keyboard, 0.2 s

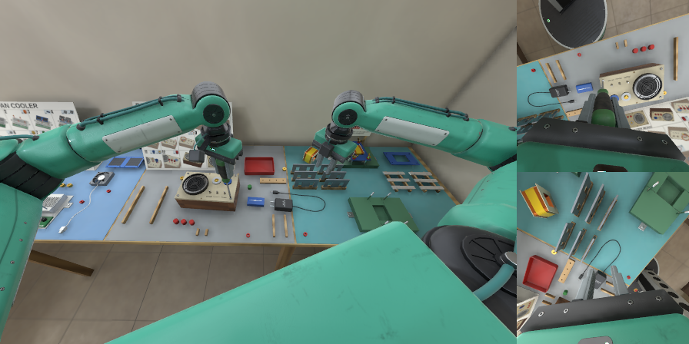R 222 427 396, 0 100 -1, 64 0 -77, 30. L -101 384 337, -1 100 -1, -89 -1 45, 29. Base. Head -20 49. Camera 615, 0 75 66, 100 0 0

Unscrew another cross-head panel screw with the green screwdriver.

L> a1 f2 x29
